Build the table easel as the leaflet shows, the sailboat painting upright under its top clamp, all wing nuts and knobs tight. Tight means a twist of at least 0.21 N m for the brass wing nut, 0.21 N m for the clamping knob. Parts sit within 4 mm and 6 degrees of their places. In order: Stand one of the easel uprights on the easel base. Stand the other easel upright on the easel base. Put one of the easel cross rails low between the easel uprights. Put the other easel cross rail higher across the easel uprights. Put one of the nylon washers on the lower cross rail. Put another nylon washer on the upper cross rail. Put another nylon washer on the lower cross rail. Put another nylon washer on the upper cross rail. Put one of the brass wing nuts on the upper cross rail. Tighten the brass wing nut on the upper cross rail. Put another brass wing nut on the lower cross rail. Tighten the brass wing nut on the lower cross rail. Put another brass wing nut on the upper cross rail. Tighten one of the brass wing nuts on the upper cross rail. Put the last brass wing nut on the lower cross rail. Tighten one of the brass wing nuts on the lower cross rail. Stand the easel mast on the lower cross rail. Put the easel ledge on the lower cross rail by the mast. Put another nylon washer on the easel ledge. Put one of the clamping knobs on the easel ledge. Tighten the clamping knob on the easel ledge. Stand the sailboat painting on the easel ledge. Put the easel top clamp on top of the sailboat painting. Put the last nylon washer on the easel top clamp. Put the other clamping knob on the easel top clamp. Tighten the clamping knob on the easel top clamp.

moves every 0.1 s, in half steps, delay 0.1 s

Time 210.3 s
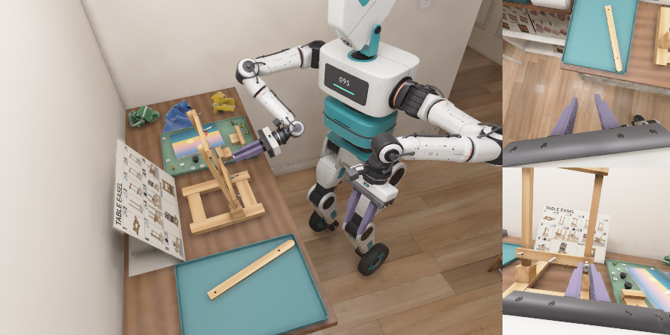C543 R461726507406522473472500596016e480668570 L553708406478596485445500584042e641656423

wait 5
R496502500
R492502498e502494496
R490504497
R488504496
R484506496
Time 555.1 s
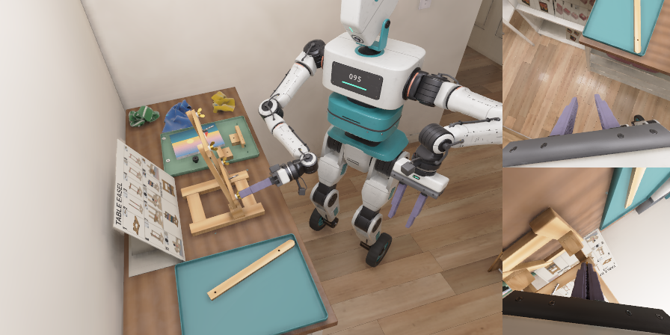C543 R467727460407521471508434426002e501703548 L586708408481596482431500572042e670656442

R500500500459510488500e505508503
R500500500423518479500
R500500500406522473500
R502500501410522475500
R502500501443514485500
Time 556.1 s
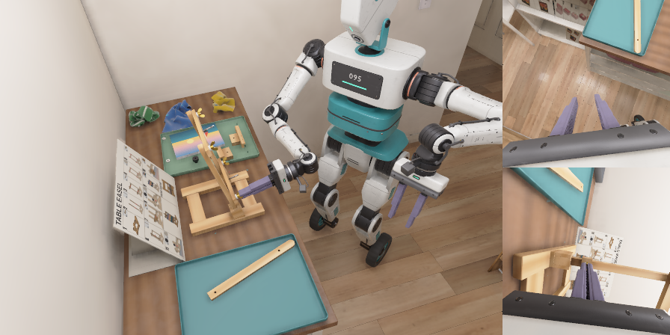C543 R467727460407521471481402490002e505710550 L586708408481596482431500572042e670655442

R502500501404524472500e521530506
R502500501410522475500
R502500501443514485500
hold
R502500501496502498500
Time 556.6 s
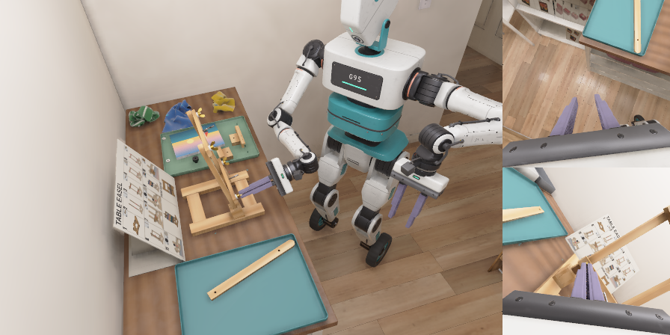C543 R467727460406521472466427559002e510717552 L586708408481596482431500572042e670656442

hold
hold
R502502501462510487500
R502502501421518475500
R502502501403522471500e527522505
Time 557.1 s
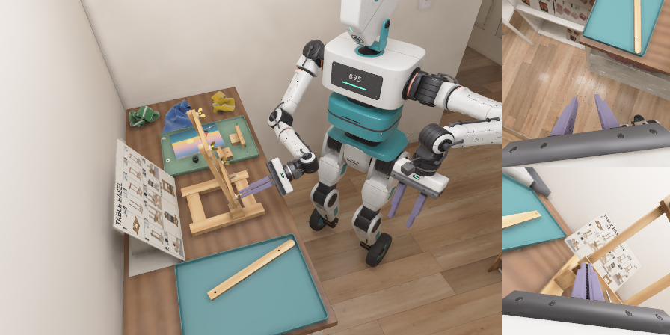C543 R467727460406521472465437569002e511718552 L586708408481596482431500572042e670656442

R502502501409522472500
R502502501444514483500
hold
R500502500497500496500
R501502498499500497500
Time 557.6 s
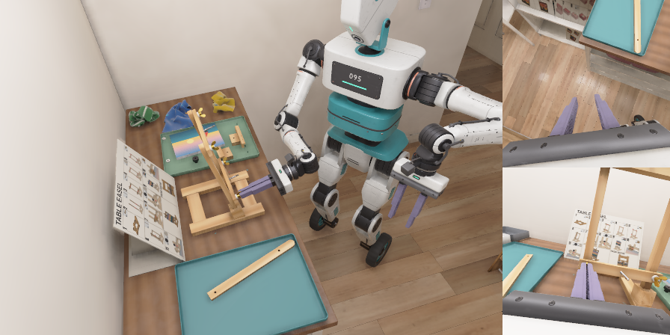C543 R468727460406521472471495595002e516722553 L586708408481596482431500572042e670655442

hold
R503502499
hold
R501502498475506492500
R501502498436514481500
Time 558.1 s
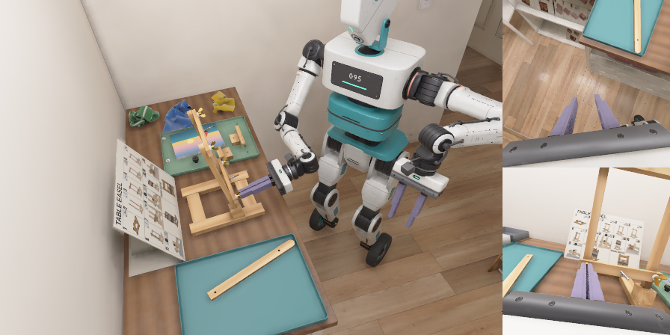C543 R467727460406521472471499596002e517722553 L586708408481596482431500572042e670655442

R501502498411520473500
R501502498403522471500e527518500
R501502498426516478500
R501502498467506490500
R501502498493502496500
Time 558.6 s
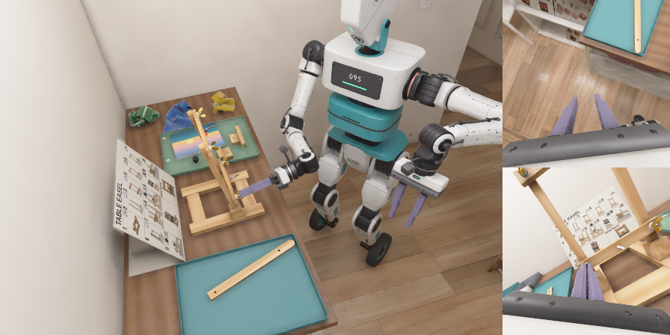C543 R468727460406522472493565575002e523727553 L586708408481596482431500572042e670656442

hold
hold
R501502498475504492500
R501502498434514480500
R501502498408520474500
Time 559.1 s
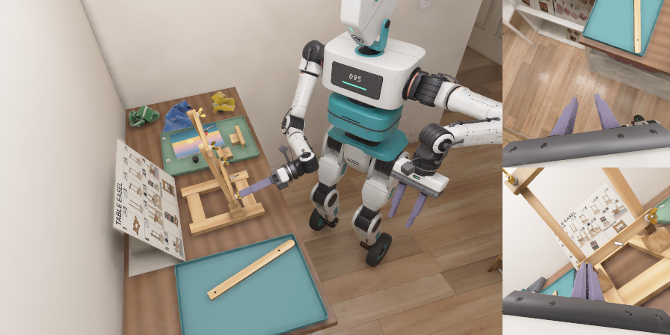C543 R467727460407522472499576565002e524727553 L586708408481596482431500572042e670656442

R501500498403522471500e529508497
R501500498429516477500
R501500498467508490500
hold
hold
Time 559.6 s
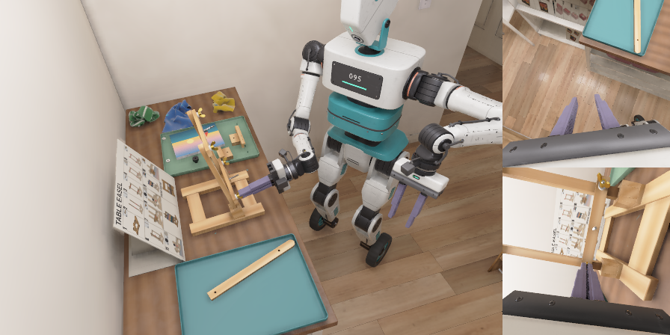C543 R467727460407523472521597511002e530729553 L586708408481596482431500572042e670655442

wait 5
R501500498500500500540
hold
hold
hold
R500498500
hold
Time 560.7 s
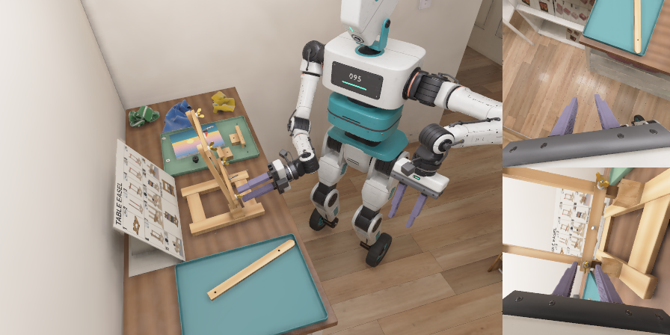C543 R468727460407523471521597510042e530729553 L586708408481596482431500572042e670655442

hold
R500500500526494506500
R500500500564484519500
R498500499589478527500
R498500499598478527500e465484498
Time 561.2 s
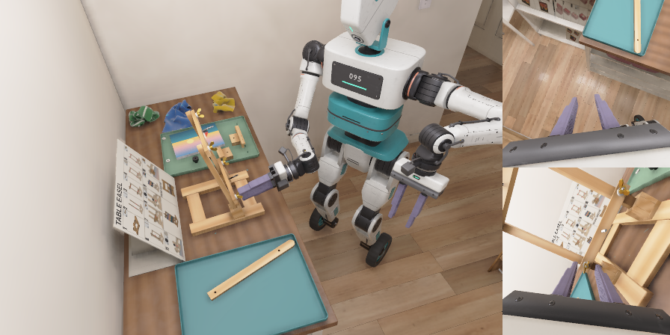C543 R468728460407522471509591541042e528729553 L586708408481596482431500572042e670655442

R500500500598478527500
R500502500596478526500
R500502500596478526500
R500498500597478529500e465478498
R499500502597478529500
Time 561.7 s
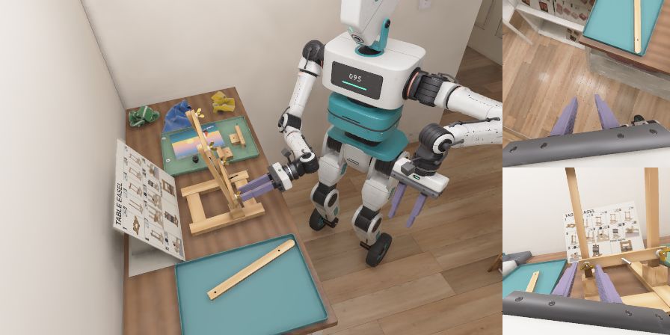C543 R468728460406522472477520595042e520725553 L586708408481596482431500572042e670655442

R497500501598478527500
R498500499598478527500
R500500500596476526500e469472495
R500500500596478526500
R500498500598478527500
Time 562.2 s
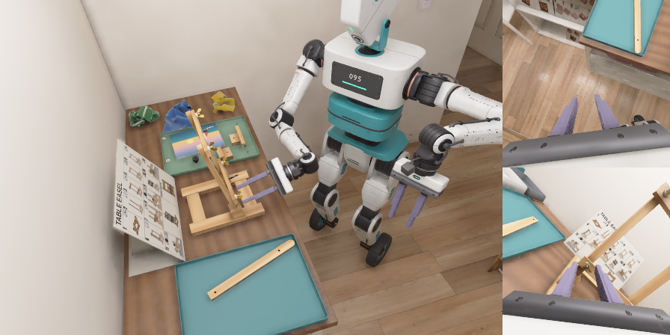C543 R467728460406521472465432564042e511718552 L586708408481596482431500572042e670655442

R499500502598478527500
R500500500596476526500e471466495
R500500500596478526500
R500498500597478529500
R503500499598476527500
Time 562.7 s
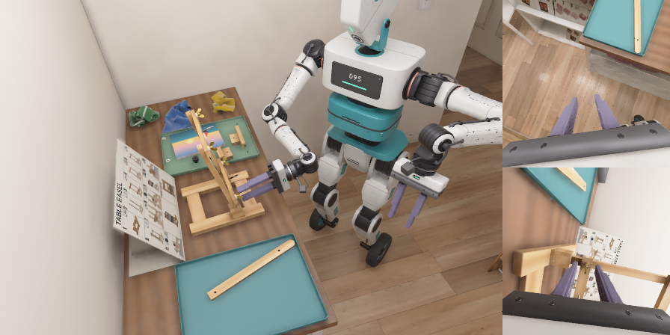C543 R467727461407521471486404477042e505710550 L586708408481596482431500572042e670655442

R502500501598478527500
R500500500596478526500e484458487
R500502500596478526500
R499502502597478529500
R500502500598476527500
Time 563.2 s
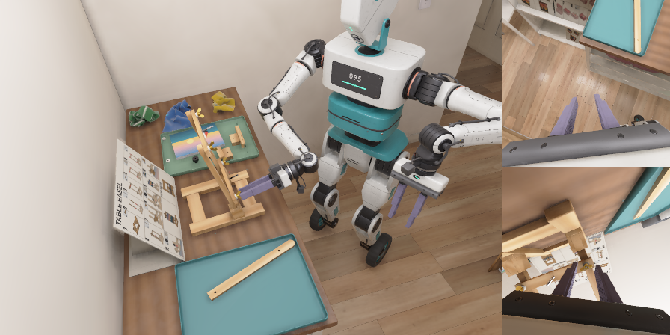C543 R467727461407521471519461410042e500700547 L586708408481596482431500572042e670655442

R501500498596476526500
R501500498596478526500
R501500498596478526500
R500498500598478527500e498452481
R502500501598476527500
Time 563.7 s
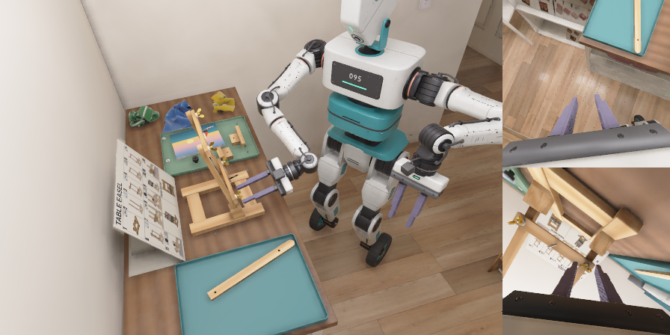C543 R468727460407522471537553423042e499689543 L586708408481596482431500572042e670655442

R500500500596478526500
R500500500596478526500
R500500500596478526500
R500500500571484520500
R501498498531492509500
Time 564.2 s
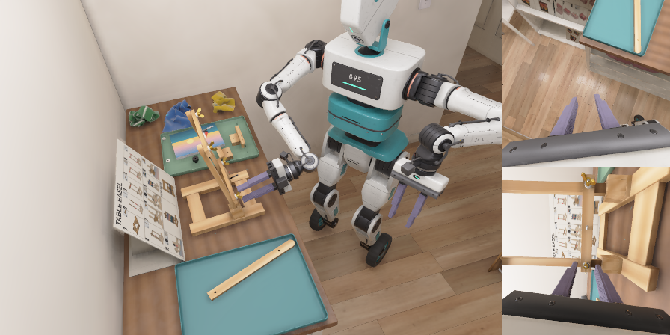C543 R468727460407522471523597503042e500678539 L586708408481596482431500572042e670656442

R500498500508498502500
R499500502501500498496
hold
hold
hold
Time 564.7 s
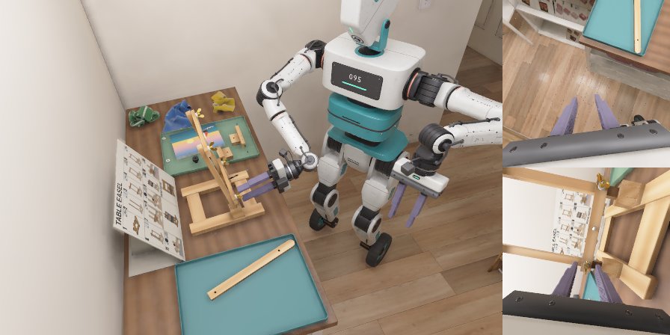C543 R468727460407523471521597511042e500676538 L586708408481596482431500572042e670656442

R500502500500500500496
hold
R500500500500500500496
hold
R500500500500500500496
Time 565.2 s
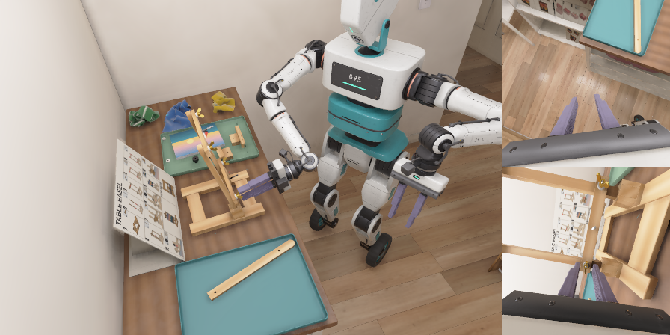C543 R468727460407523471521597511030e500676538 L586708408481596482431500572042e670656442

hold
R500500500500500500496
hold
R500500500500500500496
hold
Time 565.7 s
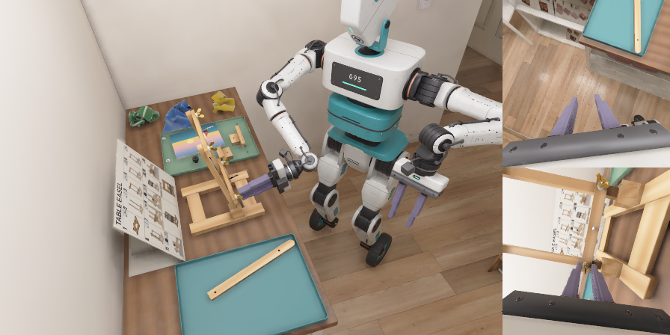C543 R468727460407523471521597511018e500676538 L586708408481596482431500572042e670656442

R500500500500500500496
hold
R500500500500500500496
hold
R500500500500500500497
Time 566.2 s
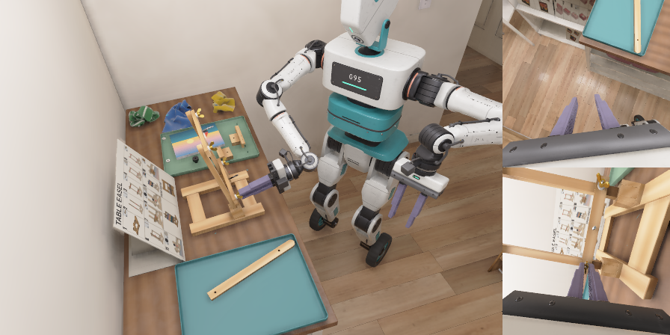C543 R468727460407523471521597511010e500676538 L586708408481596482431500572042e670656442

hold
R500500500500500500497
hold
hold
hold
R500502500459510488500
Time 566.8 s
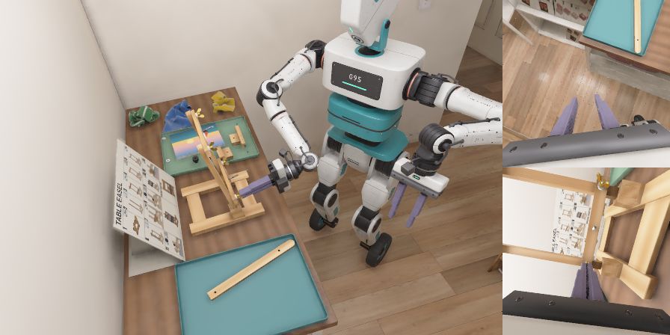C543 R468727460407523471521597511002e500676538 L586708408481596482431500572042e670656442

R501502498418520476506
R500502500404524472500
R498502499410522475500
R500502500442514482500
hold
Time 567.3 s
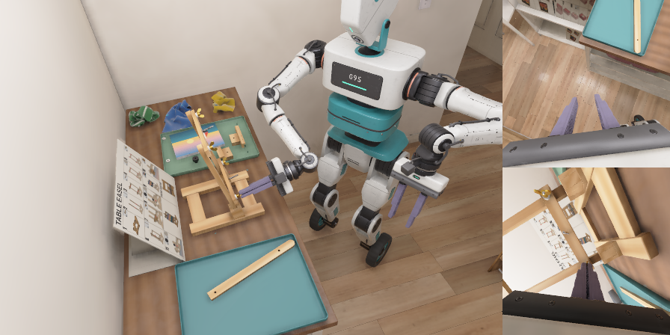C543 R468727460407522471535575444002e499684541 L586708408481596482431500572042e670656442

hold
hold
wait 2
R500502500459510488500
R500502500418520476500
R500502500403522471500e502536514
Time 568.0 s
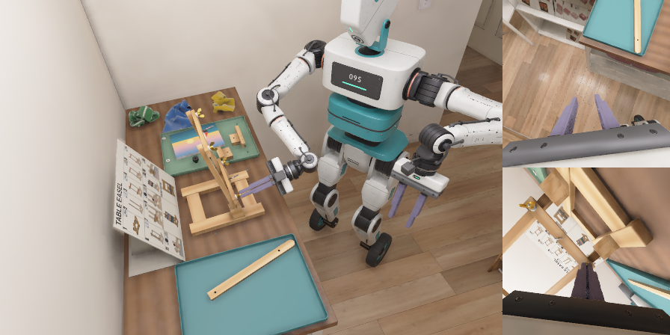C543 R468727460407522471537556426002e498686542 L586708408481596482431500572042e670656442

R500502500406522473500
R500502500439514483500
R500502500477506493500
R500502500495502497506
hold
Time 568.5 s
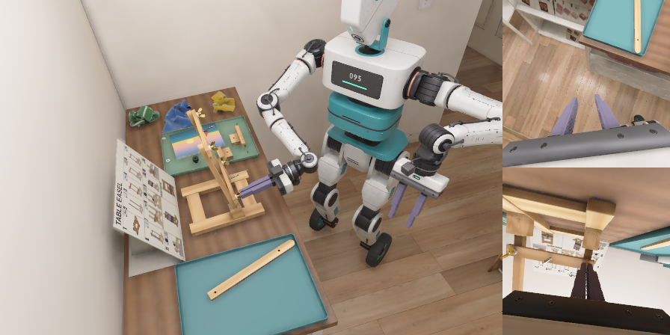C543 R468727460407522471531505405003e499693545 L586708408481596482431500572042e670655442

hold
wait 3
R500502500458510485500
R498500499417520474500
R498502499401524470506
R500502500404522474500
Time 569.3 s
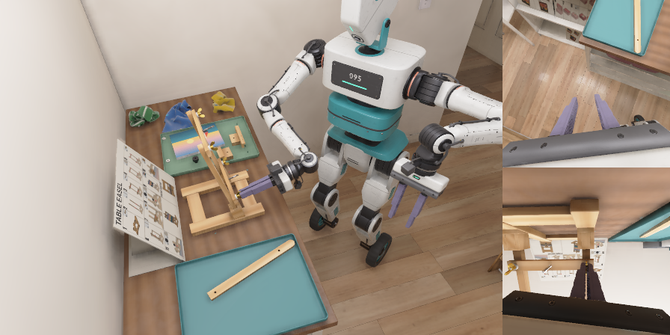C543 R468727460407522471524475406005e500697546 L586708408481596482431500572042e670655442

R500502500437514482506
R498502499473506491500
R498500499491502495506
hold
hold
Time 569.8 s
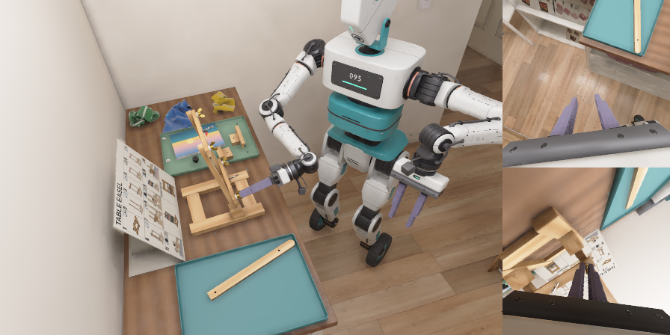C543 R468727461407522470509435425009e501703548 L586708408481596482431500572042e670655442

hold
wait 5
R500500500497502501514
R500500500497502501513
hold
R498500499496500498500
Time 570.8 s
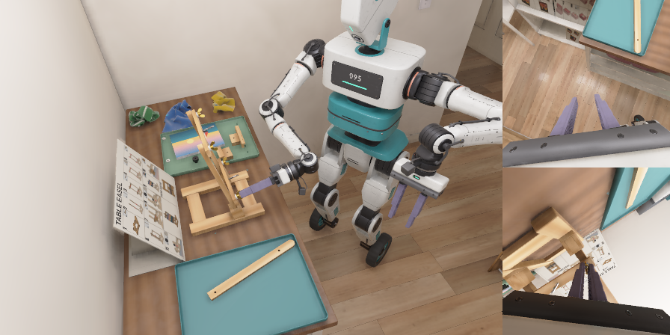C543 R468727461407521471508435425010e501703548 L586708408481596482431500572042e670655442

hold
hold
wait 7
R508498502 L498502499
R516496504 L497504496
R527494509 L496506496501498498500
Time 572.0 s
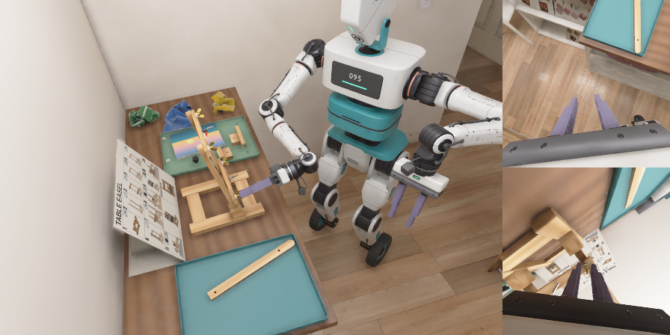C543 R468727461407522471508434426022e501703548 L586708408481596482431500572042e670655442

R534492513501500498500e496496498 L494508495503498499504
R534492517505498494500 L491512495503498499500
R529494519510498489500 L489514495504498497500
R522498518516496481500 L487516491502496496500
R519500516520494474500 L486518488502496496500
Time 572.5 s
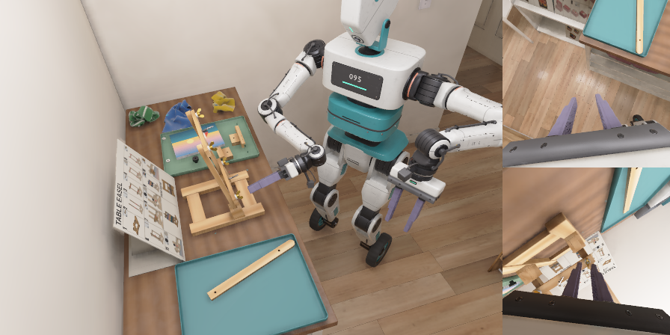C543 R476725464408527470506436423022e500702548 L584711407483597484430500571046e666655440

R517500520521494472500 L484518487504496497500
R518500522523494471500 L483520489504494497500
R518502522523492471500 L481522488504494497500
R517504524523492471500 L482522487504496497500
R514504530523490471500 L480522486504496497500
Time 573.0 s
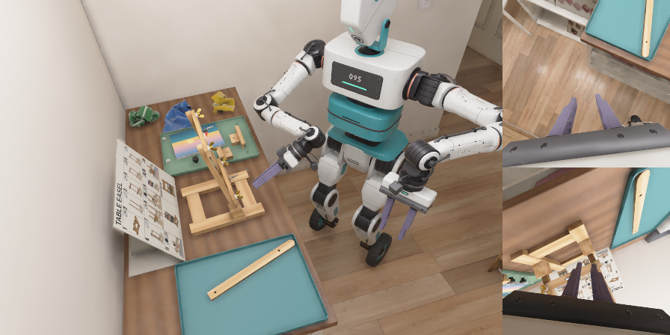C543 R481725470421555473498453412022e496699551 L579716404487598486427499568046e659655438

R510504534522488473500 L479522485504496497504
R505504543522484475500 L480522486504494496500
R503506547520482474500 L484522487504494496500
R502508548520482474500e468478542 L484522487504496497500
R504508549520480474500e461460545 L482522487504496497500
